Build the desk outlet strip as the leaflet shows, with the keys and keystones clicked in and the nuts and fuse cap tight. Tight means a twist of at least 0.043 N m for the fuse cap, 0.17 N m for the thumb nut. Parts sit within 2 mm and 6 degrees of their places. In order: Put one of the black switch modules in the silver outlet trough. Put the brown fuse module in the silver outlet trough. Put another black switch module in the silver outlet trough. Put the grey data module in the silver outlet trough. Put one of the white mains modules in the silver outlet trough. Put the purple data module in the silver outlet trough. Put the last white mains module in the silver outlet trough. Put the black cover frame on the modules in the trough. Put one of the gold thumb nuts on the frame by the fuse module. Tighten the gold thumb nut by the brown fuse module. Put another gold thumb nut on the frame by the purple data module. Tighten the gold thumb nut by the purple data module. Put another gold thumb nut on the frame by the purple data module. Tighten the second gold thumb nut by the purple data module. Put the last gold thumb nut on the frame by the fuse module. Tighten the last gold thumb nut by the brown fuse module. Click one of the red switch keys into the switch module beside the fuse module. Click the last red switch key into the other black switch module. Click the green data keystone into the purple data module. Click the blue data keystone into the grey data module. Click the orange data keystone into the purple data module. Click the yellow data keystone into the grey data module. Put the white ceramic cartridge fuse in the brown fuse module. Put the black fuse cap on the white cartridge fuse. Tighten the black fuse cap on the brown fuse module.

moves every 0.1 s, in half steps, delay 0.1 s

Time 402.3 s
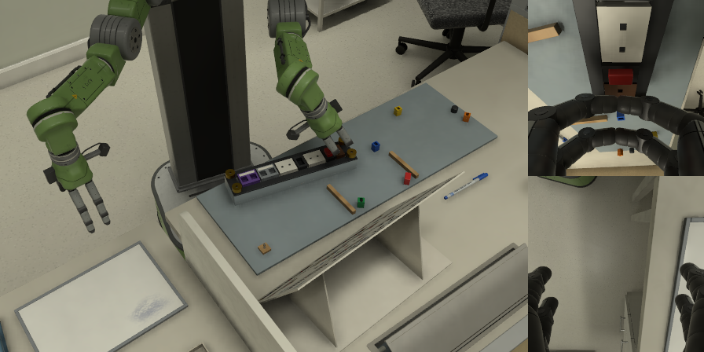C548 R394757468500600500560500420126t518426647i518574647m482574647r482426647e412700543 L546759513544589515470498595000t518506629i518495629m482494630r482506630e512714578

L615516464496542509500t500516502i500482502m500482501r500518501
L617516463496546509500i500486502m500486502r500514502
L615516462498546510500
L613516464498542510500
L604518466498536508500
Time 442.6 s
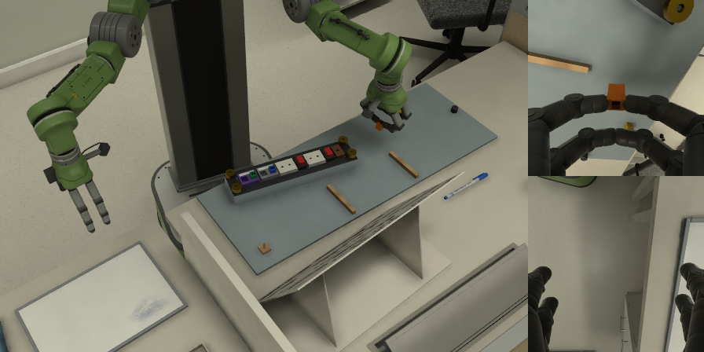C548 R394757468500600500559500420126t518426647i518574647m482574647r482426647e412698543 L565756528511597524429491570011t519513630i518486630m482494631r482506631e521700580

L388502452500520510500
L388502452500522510500
L387502454500522510500
L388500452500520510500
L388500452500518510500
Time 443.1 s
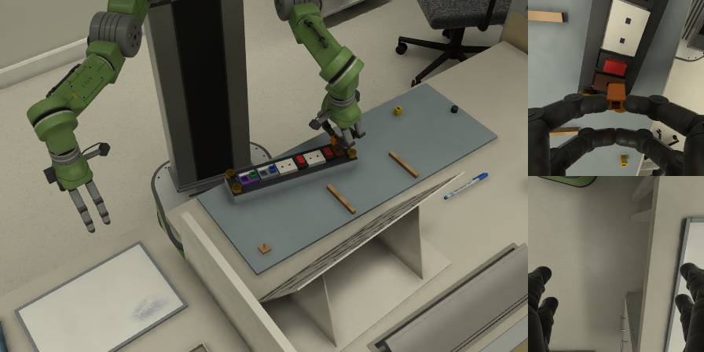C548 R394757468500600500560500420126t518426647i518574647m482574647r482426647e412698543 L537756515509597522444487582011t519513630i518486630m482494631r482506631e515698577

L386502452502518511500
L387502454502518509500e475492457
L388500452500518508500e471494455
L387500454500516508500e468492452
Re500498498 L387500454501514506500e465488447
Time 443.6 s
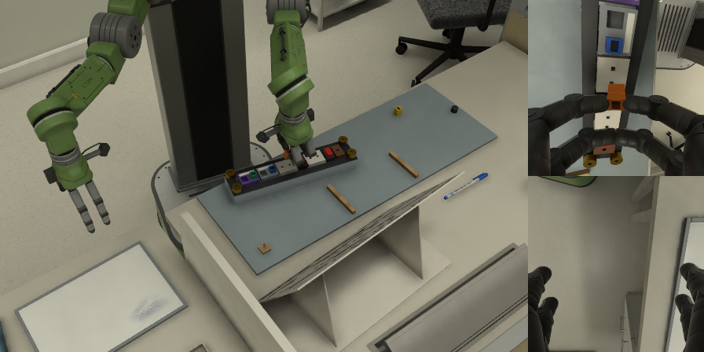C548 R394757468500600500559500420126t518426647i518574647m482574647r482426647e412699543 L509756503506597522459482589011t519513630i518486630m482494631r482506631e508695566

L389504455501512506500
L408512461499510506500
L438526476499508504500
L468528489
L486516497
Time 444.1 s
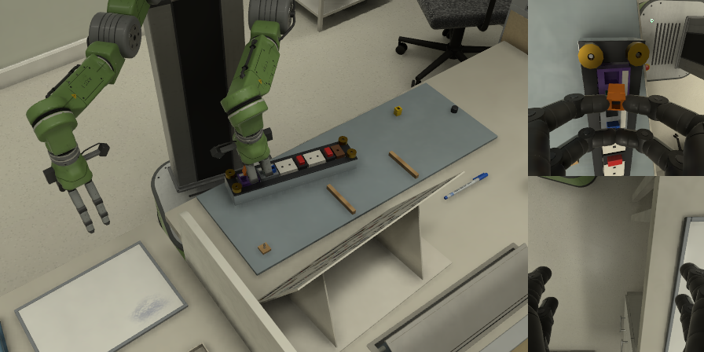C548 R394758468500600500559500420126t518426647i518574647m482574647r482426647e412698543 L489761494506597523467480592011t519513630i518486630m482494631r482506631e500694555

hold
hold
hold
L502500502
L503504503
